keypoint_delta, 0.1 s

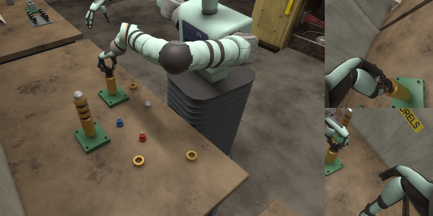R -291 437 1047, 0 100 0, -75 0 -66, 81, tips 13 -10 103, 18 89 104, 3 89 105. L -228 549 831, -5 100 3, 100 5 -6, 13, tips 12 -25 104, 21 -50 106, 4 -52 105. Base. Camera 705, 0 68 73, 100 0 0

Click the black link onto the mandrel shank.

R500500500500500499500500499 L500506500487499501514500500t503478492i497512496m500510495 B500500500
